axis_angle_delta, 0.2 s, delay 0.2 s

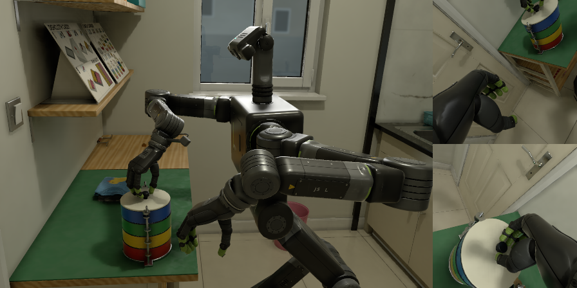R 375 63 202, 0 0 -100, 81 58 0, 23, tips 15 27 124, 22 66 125, 3 64 125, -13 60 121, -28 62 110. L 226 435 245, 1 -1 -100, -87 50 -1, 50, tips 15 -15 125, 21 -79 126, 4 -80 125, -13 -79 122, -27 -82 109. Base. Camera 313 1115 700, -14 -94 -31, -99 13 3

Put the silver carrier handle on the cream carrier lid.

right position: 0.0 -0.3 3.7; rotation: -0.03 -0.02 -1.00 3.0; gripper: 4.6; thumb: 0.0 -1.1 0.0; index: -0.1 1.1 0.0; middle: 0.1 1.3 0.0; ring: 0.0 1.7 0.0; little: 0.0 1.7 -0.1
left position: 0.0 0.0 0.0; gripper: 5.0; thumb: 0.0 0.0 0.0; index: 0.0 0.0 0.0; middle: 0.0 0.0 0.0; ring: 0.0 0.0 0.0; little: 0.0 0.1 0.0
base: 0.0 0.0 0.0
